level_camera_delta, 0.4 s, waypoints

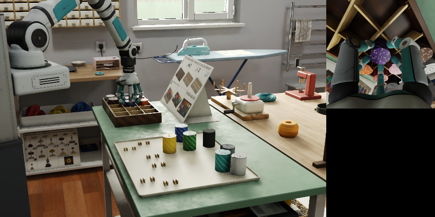R -174 524 1914, 0 100 0, -16 0 99, 57, tips 0 -37 147, 35 -11 147, 21 30 147, -21 29 147, -35 -11 147. Base. Camera 1396, 0 28 96, 100 1 0

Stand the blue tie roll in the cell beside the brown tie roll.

R504474494500501500503t500499500i502499500m501501500r499501499l498499500 B500500500
